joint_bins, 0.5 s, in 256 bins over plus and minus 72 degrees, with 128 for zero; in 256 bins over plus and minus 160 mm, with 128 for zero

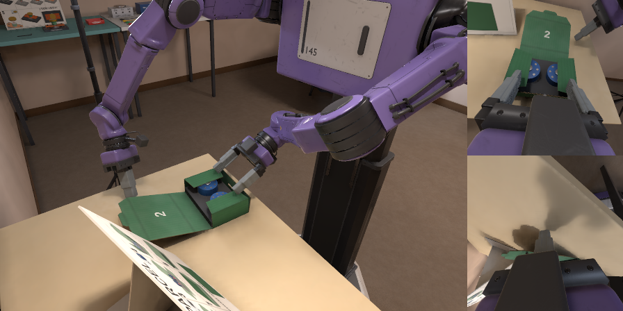R joints 100 1 -20 74 -123 60 153, 548 -279 29, 11 46 -88, -79 -49 -36, 0. L joints 67 -12 52 100 -32 118 -95, 339 -121 66, 84 -17 -51, -19 -98 0, 94. Torso joints 842. Base. Camera 768 373 589, -55 -61 -57, -74 67 1

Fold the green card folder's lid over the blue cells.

129 121 129 129 127 128 129 0 128 128 128 128 128 128 128 255 128 128 128 128
